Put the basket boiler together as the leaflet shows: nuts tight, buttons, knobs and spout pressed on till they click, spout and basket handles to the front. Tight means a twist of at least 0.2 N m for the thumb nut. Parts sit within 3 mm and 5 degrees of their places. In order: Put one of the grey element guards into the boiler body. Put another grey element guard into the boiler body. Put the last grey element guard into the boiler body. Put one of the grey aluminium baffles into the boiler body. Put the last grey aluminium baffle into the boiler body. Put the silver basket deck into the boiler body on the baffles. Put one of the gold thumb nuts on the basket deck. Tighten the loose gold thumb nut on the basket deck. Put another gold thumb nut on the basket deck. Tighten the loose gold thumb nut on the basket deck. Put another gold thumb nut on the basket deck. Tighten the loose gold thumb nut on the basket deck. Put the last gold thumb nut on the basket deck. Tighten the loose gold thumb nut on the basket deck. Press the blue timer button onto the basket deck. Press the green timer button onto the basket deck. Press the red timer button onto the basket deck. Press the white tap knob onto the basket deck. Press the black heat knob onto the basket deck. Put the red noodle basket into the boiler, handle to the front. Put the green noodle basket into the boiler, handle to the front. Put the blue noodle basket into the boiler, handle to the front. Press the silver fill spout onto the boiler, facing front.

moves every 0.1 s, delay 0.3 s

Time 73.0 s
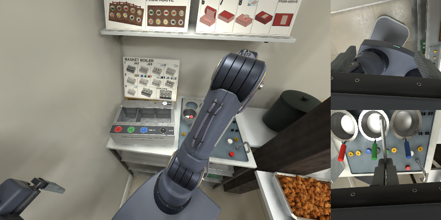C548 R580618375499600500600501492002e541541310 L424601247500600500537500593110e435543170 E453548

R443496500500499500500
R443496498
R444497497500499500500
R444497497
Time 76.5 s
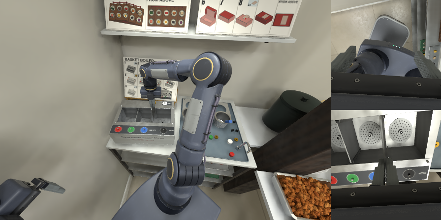C548 R480634375500600495600500499002e533548328 L424601247500600500537500593110e436543170 E453548

R500503500
R501504499
R501504498501500500500
R501504497502500500500
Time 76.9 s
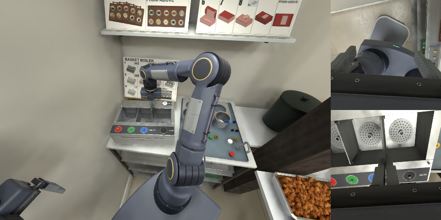C548 R480636375500600495600500499002e533548329 L424601247500600500537500593110e436543170 E453548

R500504497502500500500
R501504497502500500500
R501504497503500500500
R501503497503500500500
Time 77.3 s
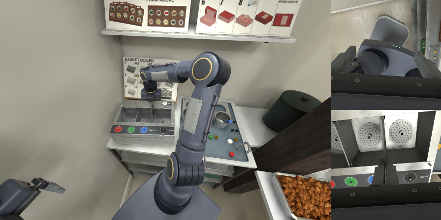C548 R480638375500600496600500499002e533548329 L424601247500600500537500593110e436543170 E453548

R501502497
hold
hold
hold
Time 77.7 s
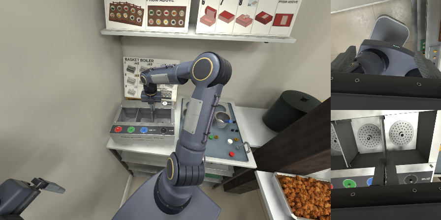C548 R480640374500600500600500499002e533548328 L424601247500600500537500593110e436543170 E453548

R501508499
R500518500
R501526499
R501529498
R501531498
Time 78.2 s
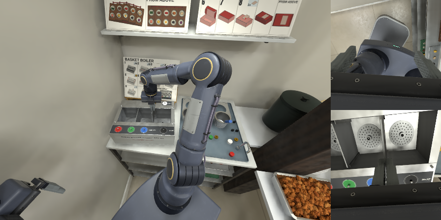C548 R480642374500600500600500499002e533548328 L424601247500600500537500593110e436543170 E453548

R501530499e498513517
R500527499
R500521498
R500511498
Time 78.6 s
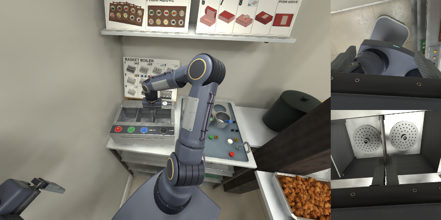C548 R480654374500600500600500499002e531552334 L424601247500600500537500593110e436543170 E453548

R500502499
R500499499
hold
hold
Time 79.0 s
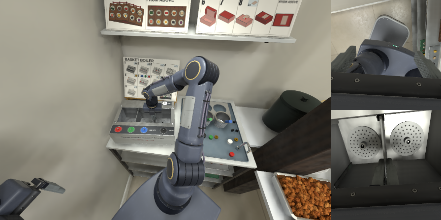C548 R480663374500600500600500499002e530556339 L424601247500600500537500593110e436543169 E453548

R501501499
R501502499
R501503499
R500502499
hold
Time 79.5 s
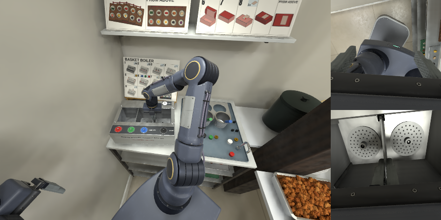C548 R480664374500600500600500499002e530556339 L424601247500600500537500593110e436543170 E453548

R501499499
hold
hold
hold
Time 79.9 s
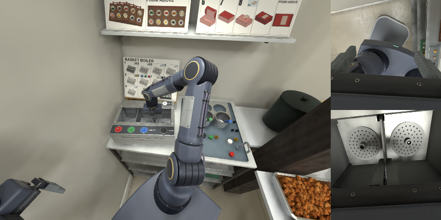C548 R480665374500600500600500499002e530557340 L424601247500600500537500593110e436543170 E453548

hold
hold
R500499499500500500516
hold
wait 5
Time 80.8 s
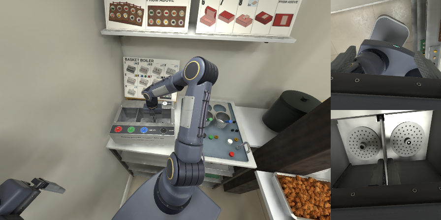C548 R480665374500600500600500499006e530557340 L424601247500600500537500593110e436543170 E453548

hold
hold
R501485498
R503470498500499500500
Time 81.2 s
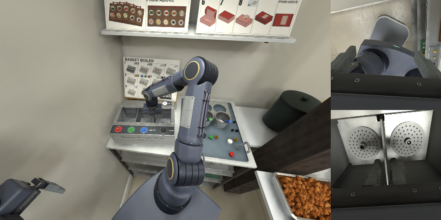C548 R480665374500600500600500499018e530557340 L424601247500600500537500593110e436543170 E453548

R506464500500493500500
R510466503500487500540
R522474509500483500540
R534482513500481500540
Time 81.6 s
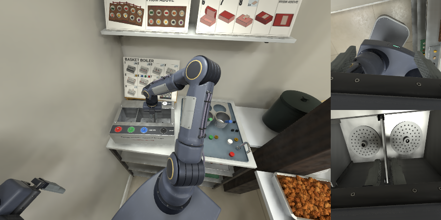C548 R480661374500600500600500499018e531554336 L424601247500600500537500593110e436543169 E453548

R543491517500482500540
R546497519500484500540
R548504520500485500528
R549508521500485500500e516507502
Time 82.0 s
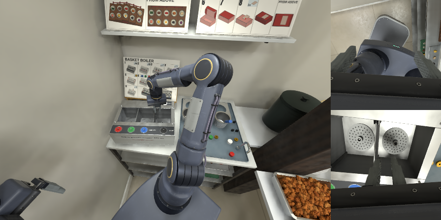C548 R487649377500600500598500519018e536549330 L424601247500600500537500593110e436543170 E453548

R549509522500485500500
R548509523500485499500
R547508523501484499500
R549508524501484500500
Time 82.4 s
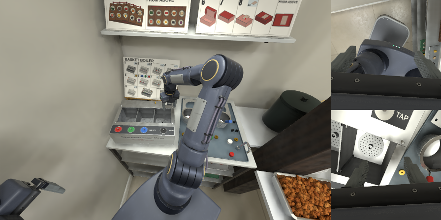C548 R506648385500600500591500541066e542550328 L424601247500600500537500593110e436543170 E453548

R551508524501484500500
R551509524500484500500
R550509524500484499500e521524513
R549509525501484499500
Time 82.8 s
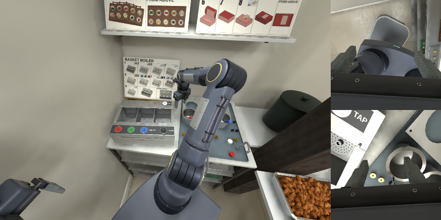C548 R528653397500600500578500563066e548556332 L424601247500600500537500593110e436543170 E453548

R548508524501484500500
R547508523500484500500
R548510522500485499500
R547512522501486499500
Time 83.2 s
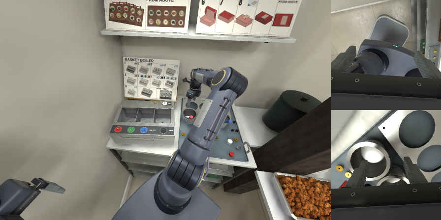C548 R549657408500600500561500579066e556566338 L424601247500600500537500593110e436543169 E453548

R546517522501485500500
R541522520501484500500
R532528514501483499500
R522531508501483499500
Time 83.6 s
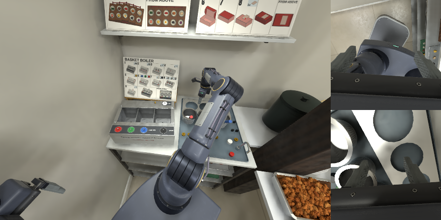C548 R569662419500600499542501591066e562580345 L424601247500600500537500593110e436543169 E453548

R511530503501486499500
R504525500500492499500
R501514499
R499504499501499500500
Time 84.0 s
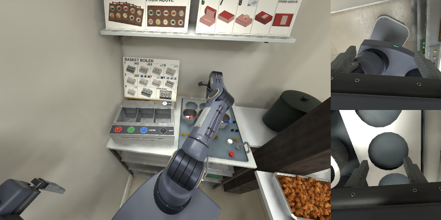C548 R583673425500600500519500598066e563599351 L424601247500600500537500593110e435543169 E453548

R499499499
hold
hold
hold
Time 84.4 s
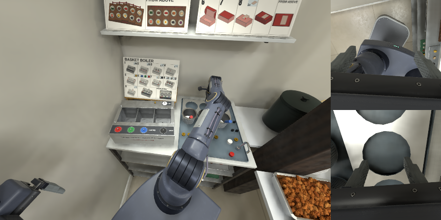C548 R585680426500600500512500599066e564603352 L424601247500600500537500593110e435543169 E453548

R499499499
R498498499
hold
hold
hold
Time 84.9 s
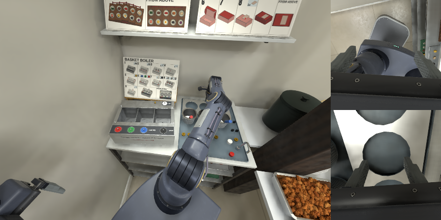C548 R584680426500600500512500599066e564603352 L424601247500600500537500593110e435543169 E453548

R500512499
R501524500
R502527499
R502520499500501500532
R501510499
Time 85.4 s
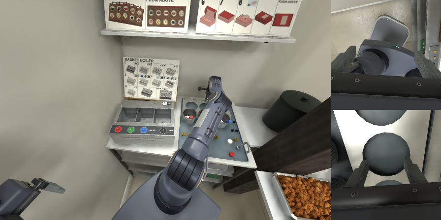C548 R584680426500600501512499599066e564604352 L424601247500600500537500593110e435543169 E453548

hold
R500499499
hold
hold
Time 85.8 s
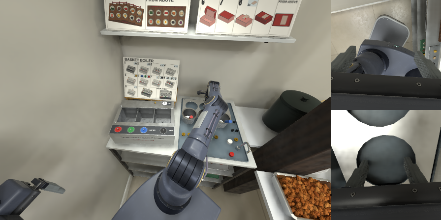C548 R585691426500600500512500599066e563610354 L424601247500600500537500593110e435543169 E453548

hold
hold
hold
hold
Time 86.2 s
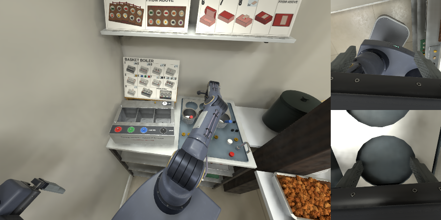C548 R585691426500600500512500599089e563611354 L424601247500600500537500593110e435543169 E453548

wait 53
R500484499
R500468500
R501453500
R500449497
R501446494500499500500e502471491
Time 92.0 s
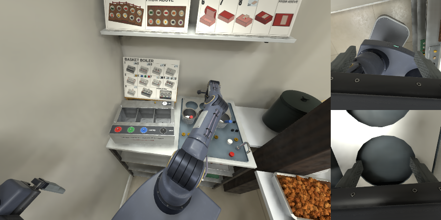C548 R585687426500600500512500599089e563609353 L424601247500600500537500593110e435543169 E453548

R499445490e505468487
R495451480500499500500e507457478
R490457469
R486468459500499500500
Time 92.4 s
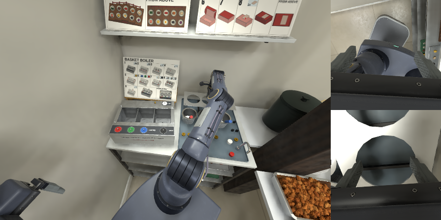C548 R585669425500600500512500599089e563597351 L424601247500600500537500593110e435543169 E453548

R483477454
R479484451500499500500
R474487451
R470490455499499501500
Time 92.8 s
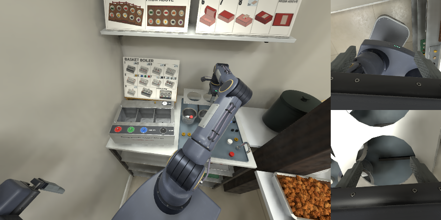C548 R582652414500600500511500599089e566576339 L424601247500600500537500593110e435543169 E453548

R467491458499498501500
R463492463
R458492466500499500500
R453491472
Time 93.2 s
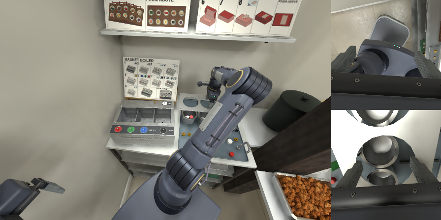C548 R570646392500600500509500600089e562557323 L424601247500600500537500593110e435543170 E453548

R450490477500499500500
R449490484499498501500
R449492490
R447493495
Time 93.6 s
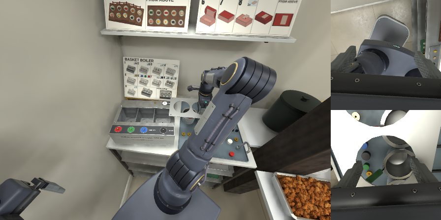C548 R555644380501600501508499600089e550545313 L424601247500600500537500593110e435543170 E453548

R446493498500499500500e501501504
R446493501
R446494501500499501500
R447494501500498501500
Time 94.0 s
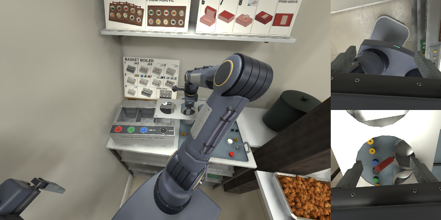C548 R533641375500600500506500600089e544541309 L424601247500600500537500593110e436543170 E453548

R448494501
R446494502
R444494503500499501500
R447496503
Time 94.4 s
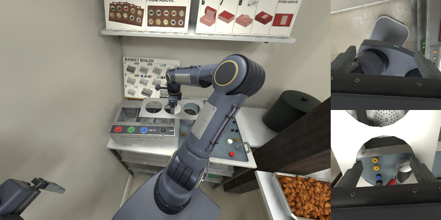C548 R508639375501600500505500600089e546544315 L424601247500600500537500593110e436543170 E453548

R449499503e487521535
R450506503501498501500e483523536
R452513503
R462522502
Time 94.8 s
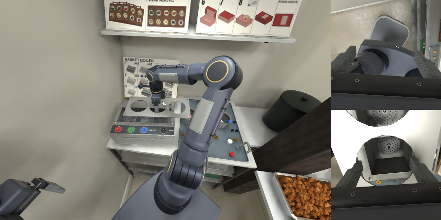C548 R485637376501600500504500600089e543551329 L424601247500600500537500593110e436543169 E453548

R474530502500499500500
R487531502
R497526501500499501500
R501514500
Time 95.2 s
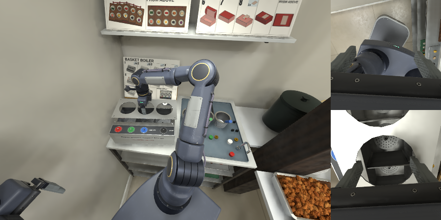C548 R469643377501600500502500600089e535561343 L424601247500600500537500593110e436543169 E453548

hold
hold
hold
hold
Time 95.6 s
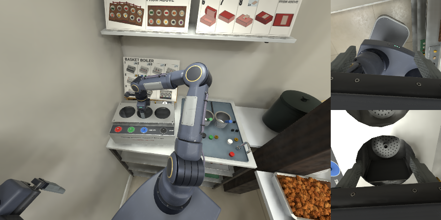C548 R465654378500600500501500600089e531566348 L424601247500600500537500593110e436543169 E453548

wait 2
R500500498
R500501498
R500502499
R500502500
R500503500
R500503499
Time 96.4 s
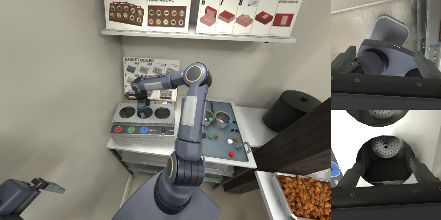C548 R465655378500600500501500600089e531566348 L424601247500600500537500593110e436543169 E453548

R501504499
R501503499
R500503499
R500503499
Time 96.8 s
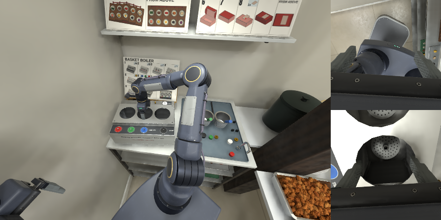C548 R465657378500600500501500600089e531567349 L424601247500600500537500593110e436543169 E453548

R500504499
R501503499
hold
hold
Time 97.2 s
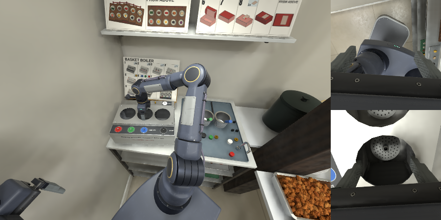C548 R465659378500600500501500600089e530568350 L424601247500600500537500593110e436543169 E453548

hold
hold
R502500498
hold
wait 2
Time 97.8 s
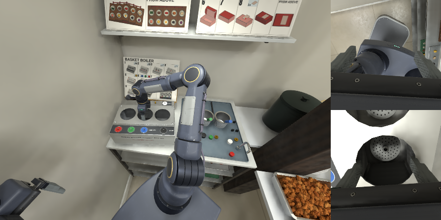C548 R465660378500600500501500600089e530568350 L424601247500600500537500593110e436543169 E453548

R501500499500500500490
R501500499500500500490
R501500499500500500490
hold
R500499499500500500487
hold
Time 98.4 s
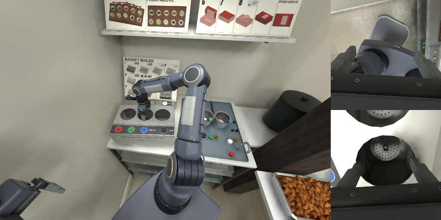C548 R465660378500600500501500600087e531568350 L424601247500600500537500593110e436543169 E453548

hold
hold
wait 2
R500499499
hold
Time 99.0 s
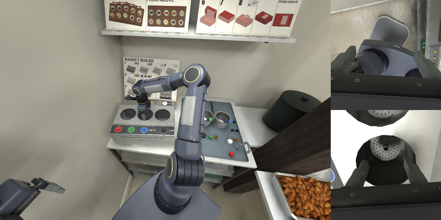C548 R465660378500600500501500600066e530568350 L424601247500600500537500593110e436543169 E453548

hold
R501484498e504496496
R504468498
R516459495500501500500
R530462492500502500473
R542471490500503500500
R549480490
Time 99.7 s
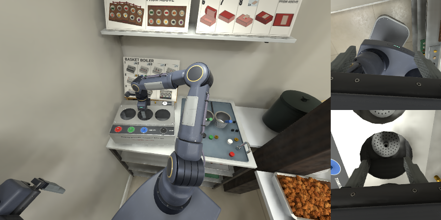C548 R466654378500600500501500600066e532566348 L424601247500600500537500593110e436543169 E453548

R553490489500502500500
R554496488e515477459
R554500488500501499500
R554500490500502499500
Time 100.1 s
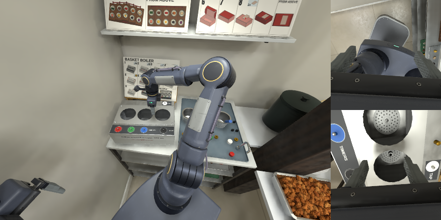C548 R485641374500600500505500600063e542554333 L424601247500600500537500593110e436543170 E453548

R556500490
R557500490499502500500
R557500488
R555500487500501500500
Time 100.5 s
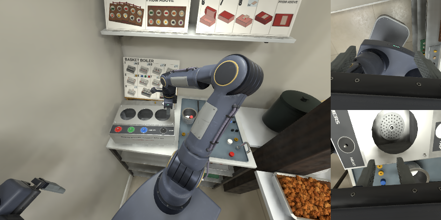C548 R507641371500600501507499600039e545544316 L424601247500600500537500593110e436543170 E453548

R557499487
R558498488500502499500
R558498490500502499500
R556498491500502500500
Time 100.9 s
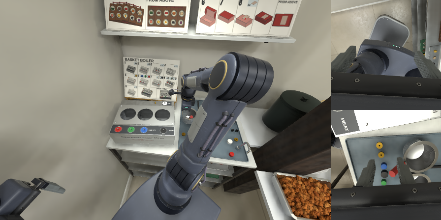C548 R531641366500600500509500600039e539538304 L424601247500600500537500593110e436543170 E453548

R555499490
R556499489500501499500
R555499488500501499500
R556500488500502500500
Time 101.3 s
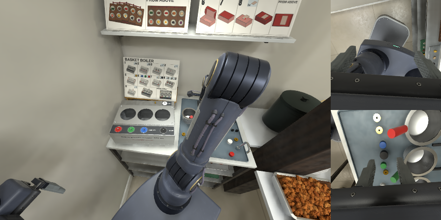C548 R556640363500600500512500599039e536537302 L424601247500600500537500593110e436543170 E453548

R556501488500502500500
R556502488500502499500
R556502487500502499500
R554504488
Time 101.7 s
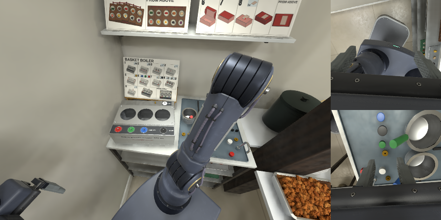C548 R579641359499600500514500599039e540539305 L424601247500600500537500593110e436543170 E453548

R554508489500501500500
R555513488500502500500e531520513
R550523490500503499500e531524515
R539532494500502499500
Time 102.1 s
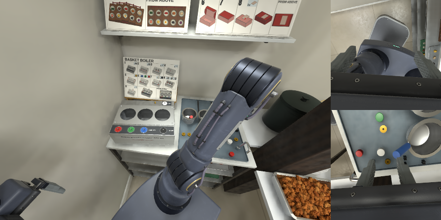C548 R602642354500600500516500599039e550543309 L424601247500600500537500593110e436543170 E453548

R525542496500502499500
R512547497
R503549499
R500545500
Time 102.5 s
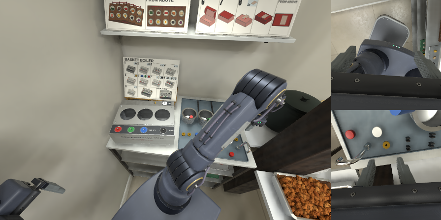C548 R622653351500600500520500598039e563553315 L424601247500600500537500593110e435543170 E453548

R498538499
R498530498
R499515499
hold
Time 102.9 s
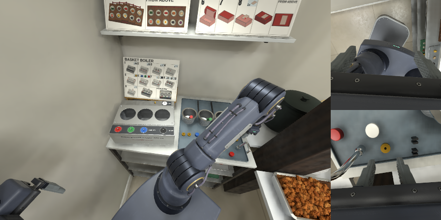C548 R624673351500600500520500598039e572563319 L424601247500600500537500593110e435543170 E453548

R499499500
hold
R499499499
hold
